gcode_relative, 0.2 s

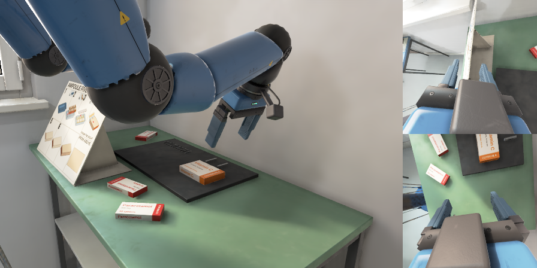R 563 -38 211, 0 44 -90, 100 0 0, 94. L 483 517 302, -36 63 -69, 88 -2 -48, 50. Base. Camera 93 -509 405, 61 74 -28, 78 -63 2

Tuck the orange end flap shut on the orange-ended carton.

T2 G91 G1 X4.8 Y-8.1 Z9.0
